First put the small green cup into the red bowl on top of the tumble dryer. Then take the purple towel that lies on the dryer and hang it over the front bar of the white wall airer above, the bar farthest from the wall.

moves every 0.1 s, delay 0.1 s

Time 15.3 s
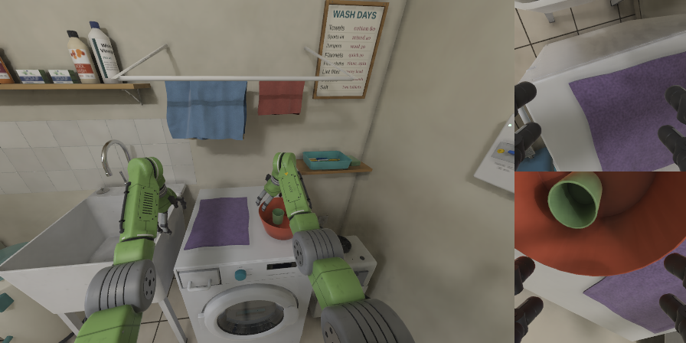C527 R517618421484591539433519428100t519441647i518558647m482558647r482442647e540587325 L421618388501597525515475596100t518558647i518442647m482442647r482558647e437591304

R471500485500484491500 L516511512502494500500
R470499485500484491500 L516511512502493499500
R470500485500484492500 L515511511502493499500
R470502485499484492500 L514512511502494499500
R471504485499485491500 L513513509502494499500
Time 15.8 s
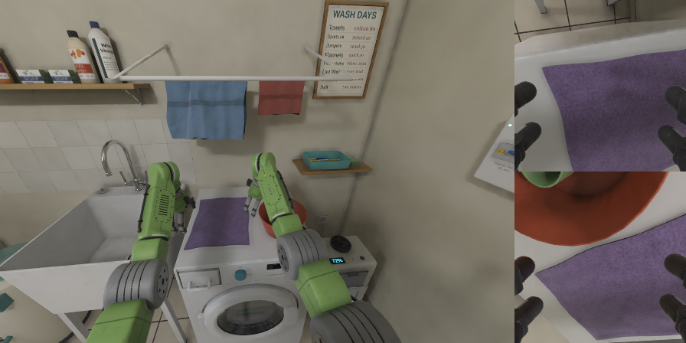C527 R500619414488593535461528412100t519441647i518558647m482558647r482442647e530586322 L429624395499596528503472596100t518558647i518442647m482442647r482558647e442594307

R472507485500484491500 L511515508502494499500
R475513487500484491500 L509516506502495499500
R478518488500484492500 L509515505502495500500
R483523491500485492500 L506513503501496500500
R489527493500486492500 L504512502501497500500
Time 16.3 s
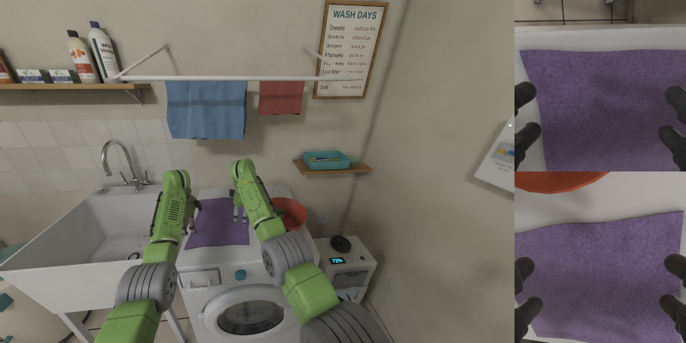C527 R487626407494595531494531405100t519441647i518558647m482558647r482442647e521585319 L434633400497595530493470595100t518558647i518442647m482442647r482558647e445597308

R494527495500489495500 L503512501
R497526496500493497500 L503511500501499500500
R500515497 L502507499
R501504498
hold
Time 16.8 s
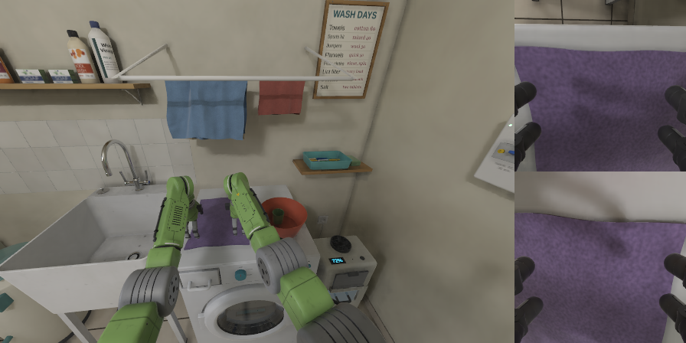C527 R484638406497595531510531405100t519441647i518558647m482558647r482442647e518589317 L435638401497595531490469595100t518558647i518442647m482442647r482558647e446601308

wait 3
R502499498
hold
R502499498
R502499498
hold
hold
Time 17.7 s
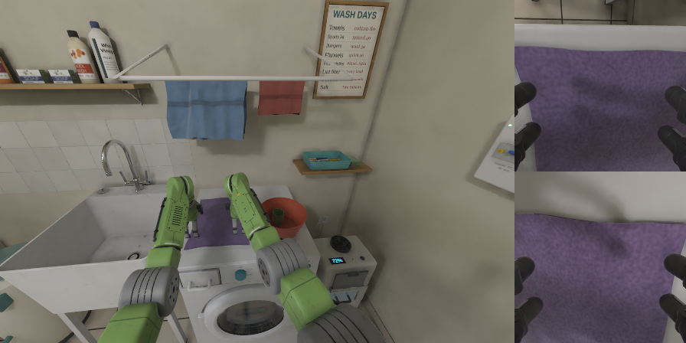C527 R484638406497595531510531405100t519441647i518558647m482558647r482442647e519590317 L435638401497595531491469595100t518558647i518442647m482442647r482558647e446601308

R501508498t500508500i500495500m500496500r500504500 L500507499t500493500i500504500m500504500r500496500
R502517498 L500516500
R502522498501501500500t500506500m500496500r500504500 L500522500i500504500m500504500r500496500
R502522499i500495500m500496500r500504500 L500522500501500500500t500499500i500504500m500504500r500496500
R501519498i500495500m500496500r500504500 L501519499i500504500m500504500r500496500
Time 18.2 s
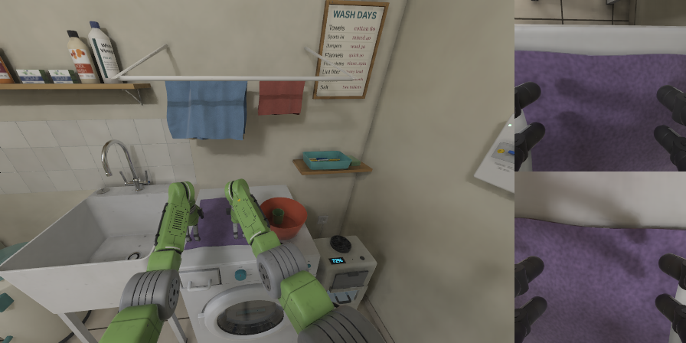C527 R484646406497595531509531405088t519449647i518553647m482554647r482446647e519593317 L435646402497595531491469595089t518551647i518446647m482446647r482554647e446603307

R501515497i500495500m500496500r500504500 L501515497500500500500t500499500i500504500m500504500r500496500
R501509491497500500500t500502500i500495500m500496500r500505500 L502509492497500500500t500498500i500504500m500504500r500496500
R502505485494500500500t500503500i500495500m500495500r500505500 L502505485494500499500t500497500i500505500m500505500r500495500
R503506480491500499500t500503500i500495500m500495500r500505500 L502505480491500499500t500497500i500505500m500505500r500495500
R504506477489500499500t500503500i500495500m500495500r500505500 L502505478489500499500t500497500i500505500m500505500r500495500
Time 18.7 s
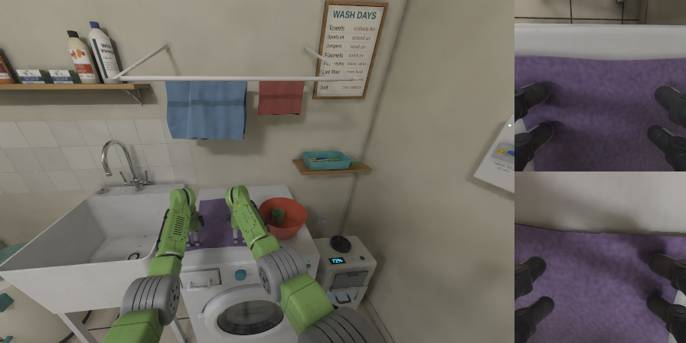C527 R484652403497597526509526404077t519451647i518544647m482546647r482453647e519595316 L435652398498597525490474596079t518549647i518454647m482454647r482548647e446606306

R503506475488500499500t500503500i500495500m500495500r500505500 L503506477489500499500t500497500i500505500m500505500r500495500
R503506475489500499500t500504500i500495500m500495500r500505500 L503505477489500499500t500497500i500505500m500505500r500495500
R503505477490500499500t500504500i500495500m500495500r500505500 L503505478490500499500t500497500i500505500m500505500r500495500
R503505480491500499500t500504500i500495500m500495500r500505500 L502504481491500499500t500496500i500505500m500505500r500495500
R503503487t500505500i500496501m500495501r500505500 L501503488t500495500i500505500m500505500r500495500
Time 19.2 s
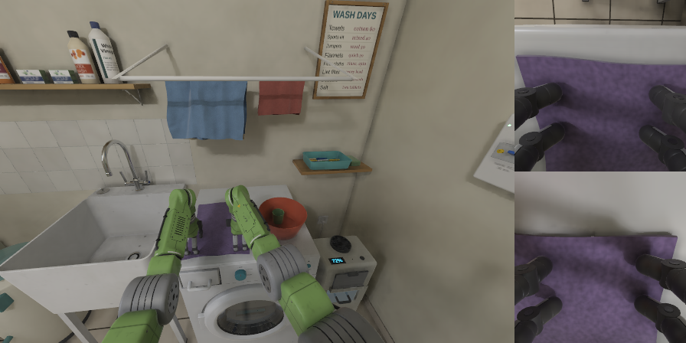C527 R485654391499600507509507401062t519456647i518534646m482535646r482460647e519593317 L436654386500600507490493599065t518545647i518464646m482464646r482541647e446604306

Rt500505500i500496501m500496501r500505500 Lt500495500i500504501m500504501r500495500
Rt500505500i500496501m500496501r500505500 Lt500495500i500504501m500504501r500495500
Rt500505500i500496500m500495500r500505500 Lt500495500i500504501m500504501r500495500
Rt500505500i500495500m500495500r500505500 Lt500495500i500505500m500505500r500495500
R501502499t500505500i500495500m500495500r500505500 Lt500495500i500505500m500505500r500495500
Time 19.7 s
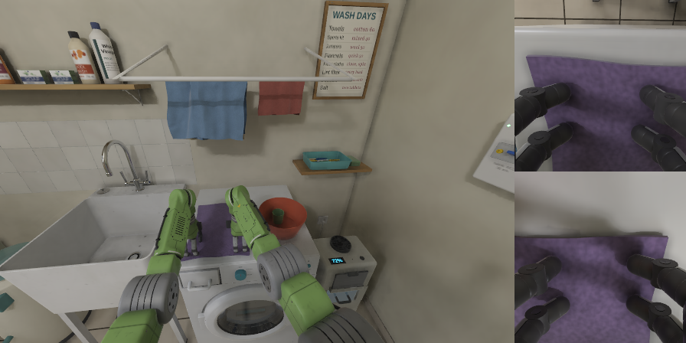C527 R486654389499600504509504400048t519464647i518528646m482529646r482466647e519593317 L436655385500600503490497599051t518537647i518470647m482470647r482534647e446604307

Rt500505500i500495500m500495500r500505500 Lt500495500i500505500m500505500r500495500
Rt500505500i500496500r500506500 Lt500495500i500505500m500505500r500495500
Rt500505500i500496500m500496500r500506500 Lt500495500i500505500m500505500r500494500
Rt500505500i500496501m500496501r500506500 Lt500495500i500505500m500505500r500494500
Rt500505500i500496501m500496501r500506500 Lt500495500i500505500m500505500r500494500
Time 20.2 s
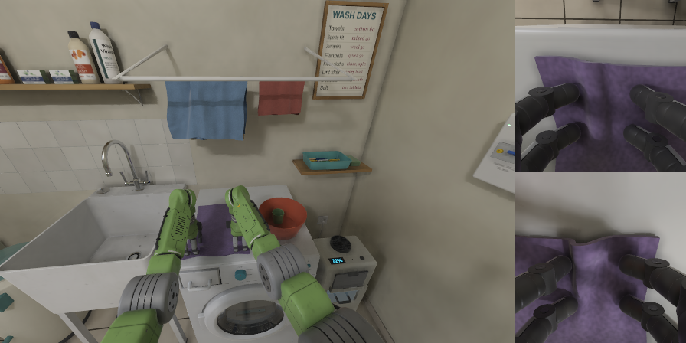C527 R486655389500600504509504400034t519471647i518522646m482523646r482474647e519593317 L436655385500600503490497599037t518529647i518476646m482477646r482527647e446604307

Rt500505500i500496501m500496501r500506500 Lt500495500i500504500m500505500r500494500
Rt500505500i500495500m500495500r500506500 Lt500495500i500504500m500505500r500494500
Rt500505500i500494500m500494500r500506500 Lt500495500i500504500m500505500r500494500
Rt500505500i500494500m500494500r500506500 Lt500495500i500504501r500494500
Rt500505500i500495500m500495500r500506500 Lt500495500i500504501m500504501r500494500
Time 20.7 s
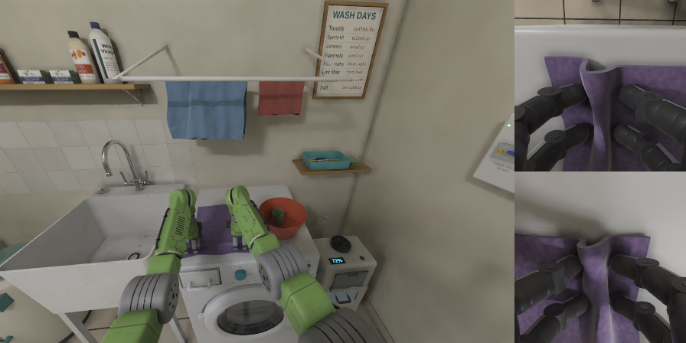C527 R485655389500600504509504400020t519479647i518515647m482516647r482482647e519593317 L436655385500600504490496599023t518522647i518483646m482484646r482519647e446604306

Rt500505500i500495500m500495500r500506500 Lt500495500i500504501m500504501r500494500
Rt500505500i500495500m500495500r500506499 Lt500495500i500505500m500505500r500494500
Rt500505500i500495500m500495500r500506499 Lt500495500i500506500m500506500r500494500
Rt500505500i500495500m500495500r500506500 Lt500495500i500506500m500506500r500494500
Rt500506500i500495500m500495500 Lt500495500i500505500m500506500r500493499
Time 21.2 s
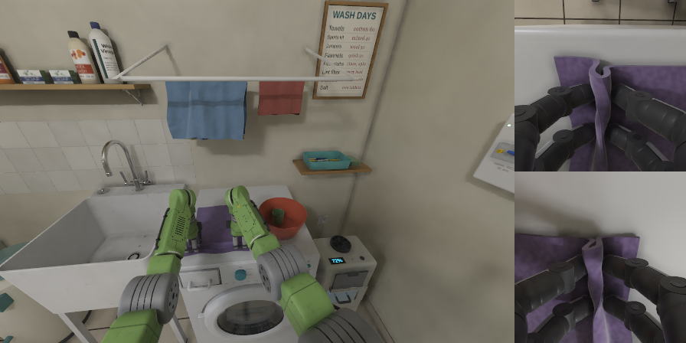C527 R485655389499600504509504400006t519486647i518508647m482509647r482488647e519593317 L436655385500600504490496599008t518514647i518490647m482490647r482512647e446604306

Rt500506500i500495500m500495500r500506500 Lt500494500i500506500m500506499r500493499
Rt500507499i500493499m500493499r500508499 Lt500494500i500506500m500507499r500492499
Rt500505498i500496498m500496498r500506498 Lt500493499i500507499m500503499r500497499
Rt500516493i500481490m500481490r500521490 Lt500490496i500513494m500514494r500486494
R502500498t500525487i500468480m500467480r500534480 L500499499t500479489i500528484m500529484r500471484
R502494498t500531482i500460472m500460472r500541472e500493502 L500494499t500471482i500539473m500540473r500459473e500491501
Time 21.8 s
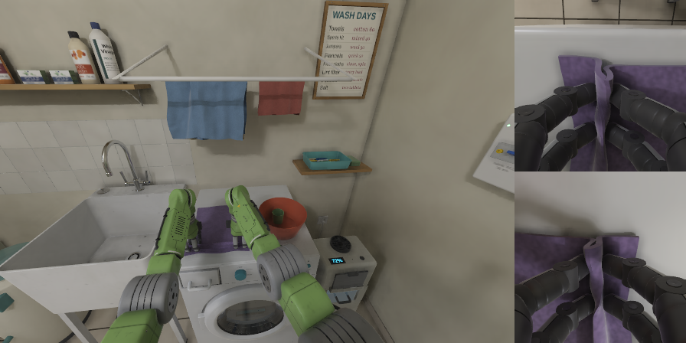C527 R485654390499600504509504401003t519488648i518507648m482508648r482490648e519593317 L436654385500600504490496599003t518511649i518492648m482491648r482510648e446604307

R502487498e500484502 L500487499t500470481i500540471m500541471r500458471e500484501
R501479498e500478502 L501478498t500470482i500540472m500540472e500478502
R501474497e500477502 L501473497e500476502
R502473497e500476502 L501473498e500476503
R502475498e500475502 L501475499e500476503
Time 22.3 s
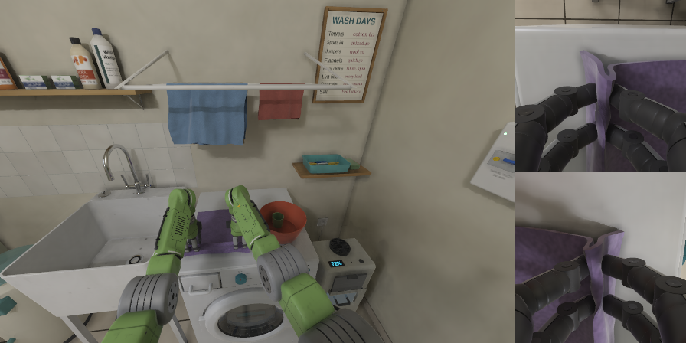C527 R486654389500600504509504400001t519489648i518507647m482508647r482491648e519594316 L436654384500600504490496599001t518510648i518493647m482492647r482509648e446603305

R501478498e500476502 L501477499e500476503
R501478498e500476502 L500478499e500477502
R501478498e500476502 L500479498e500477502
R502478498e500476502 L501478498e500477502
R502477497e500476502 L501477498e500477503
